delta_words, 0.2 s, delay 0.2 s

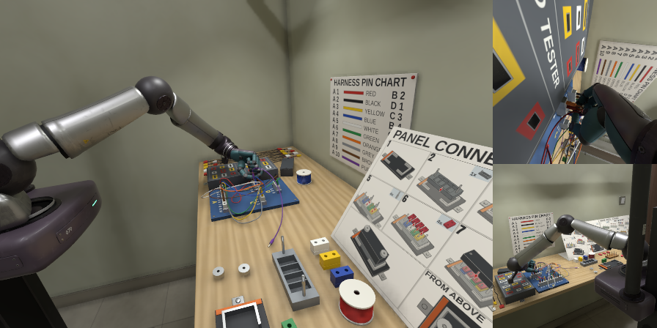R -14 352 769, 15 58 -80, 98 0 19, 0, tips 16 39 106, 19 54 110, 7 45 63, -10 43 55, -22 42 51. Base. Camera 405, -4 35 94, 99 12 0

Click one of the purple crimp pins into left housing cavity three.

R right 23 up 66 near 7 tipaway 11 cw 4 tipright 3t502509496i502489493m500500499r500500500l501499501 B500500500
